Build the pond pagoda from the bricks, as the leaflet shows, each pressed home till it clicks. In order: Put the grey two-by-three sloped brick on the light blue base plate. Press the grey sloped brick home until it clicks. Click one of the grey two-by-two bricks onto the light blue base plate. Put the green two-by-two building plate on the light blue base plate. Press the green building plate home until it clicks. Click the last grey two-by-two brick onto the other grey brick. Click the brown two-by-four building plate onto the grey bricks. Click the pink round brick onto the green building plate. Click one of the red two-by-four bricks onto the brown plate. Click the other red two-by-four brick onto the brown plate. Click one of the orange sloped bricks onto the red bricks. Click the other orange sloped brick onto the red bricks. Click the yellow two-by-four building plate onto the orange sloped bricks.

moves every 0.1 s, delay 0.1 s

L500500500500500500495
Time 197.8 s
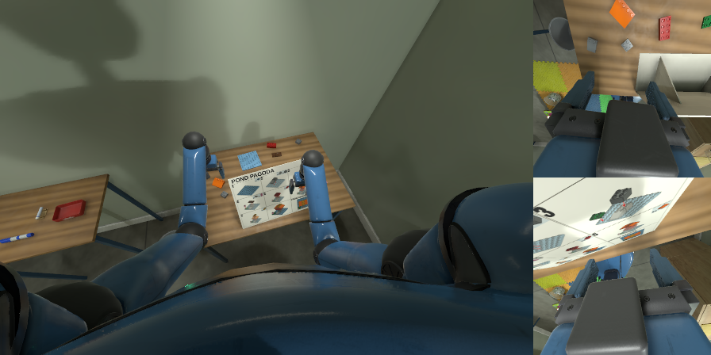C558 R541687347500600500599500514094e549649270 L437674356500600500599500514094e442639280

R502500499 L499501500
R504500499 L498502499500500500490
R509500498500501500500 L496505499
R515500496500502500500 L493509499500501500495
R522500494500503500500 L489514499
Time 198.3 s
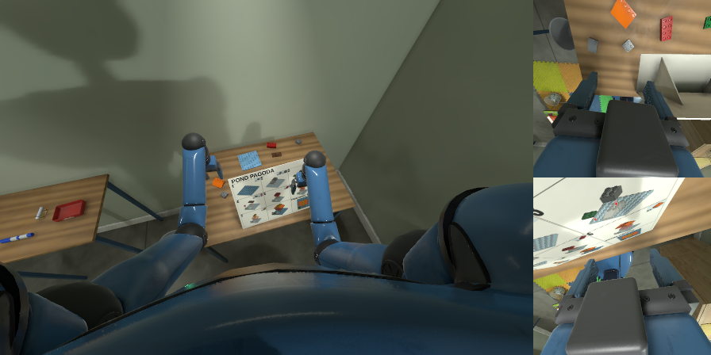C558 R544687346500600500599500513094e549649270 L435675356500600500599500514079e441639280

R528500493500504500500 L486518498500501500495
R533501491500504500500 L484521498
R537501490500504500500 L482524499500501500495
R540501490500505499500 L482526499500502500500
R541502489500505499500 L481526499500502500495
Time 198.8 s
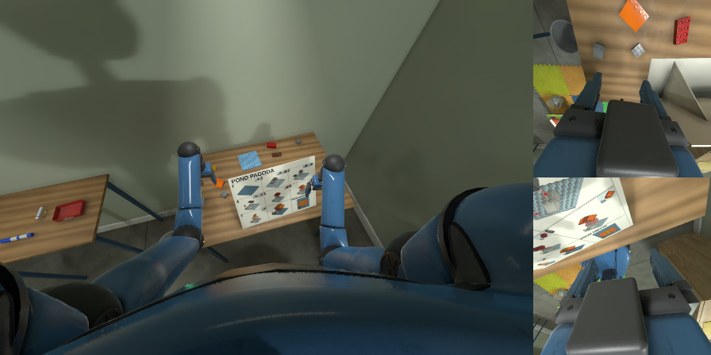C558 R561687342500600500600500506094e552650266 L427687356501600499599500512069e439640278

R540502489500505500500 L481526498
R540501489500505500500 L480525498501501501495
R540501489500505499500 L481525498501502501500
R540501489500505499500 L481526498
R538501491500505499500 L482525498500501500500
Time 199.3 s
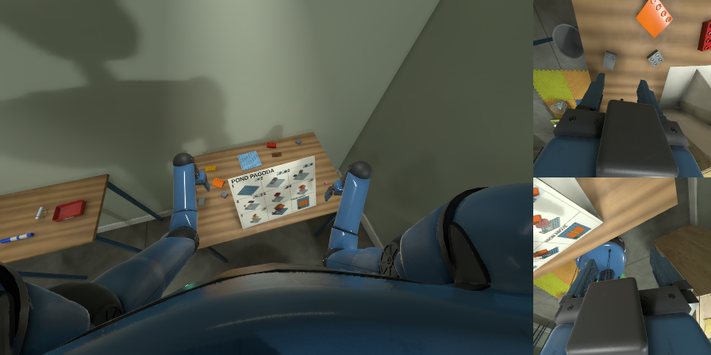C558 R583688336500600500600500496094e556650263 L416702355500600500600500509059e435641277

R535501492500504499500 L483522499500501500500
R529501493499504499500 L486517500500501500500
R523501494499503500500 L489514499500501500500
R516500496500502500500 L492510499
R510499498 L495506499
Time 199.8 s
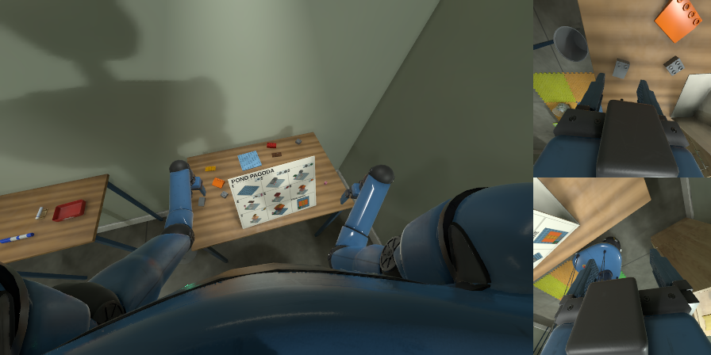C558 R599689332500600500599500489094e560650265 L408712354501600499600499507059e431639279

R505500499
L499500500
L500500500
L500500500
hold
L500501500501501500500
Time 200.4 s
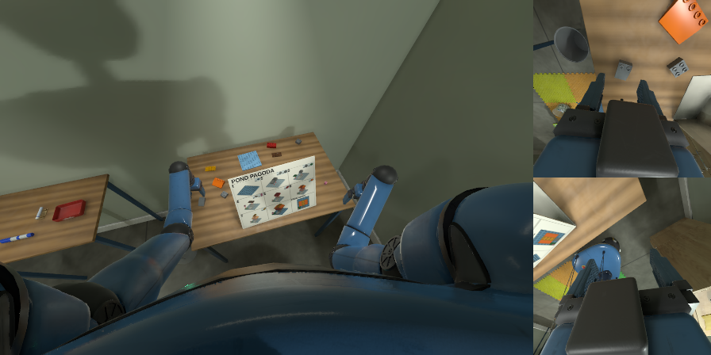C558 R601689332500600500599500489094e560649266 L407713354500600499600500507059e431638280

L500504500501502500500
L501510499500504500500
L502516500500505500500
L502522500500506500500
L502525500500507500500
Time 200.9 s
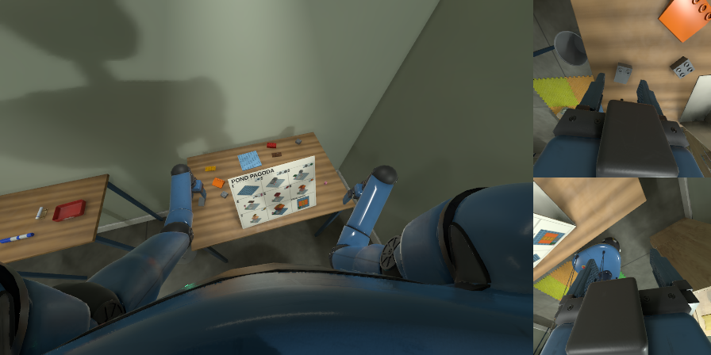C558 R601689332500600500599500489094e560649266 L408719354500600500600500500059e430638281

L501524500500505500500
L501522500
L500517500500501500500
L500511499
L500505500
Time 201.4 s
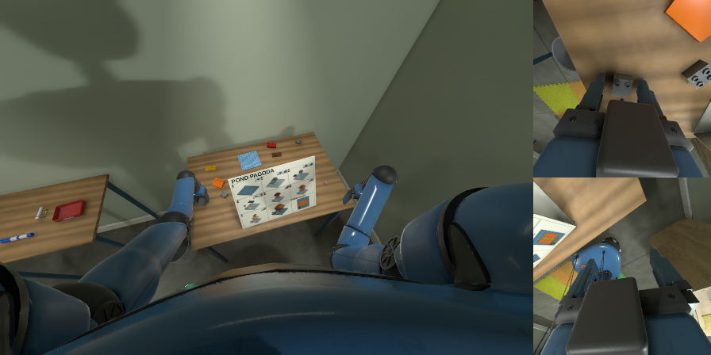C558 R601689332500600500599500489094e560649266 L408731354501600499600499494059e429633287

hold
R500499499
hold
L500499499500500500460
R500500500 L500500500500500500460
L499500500500500500460
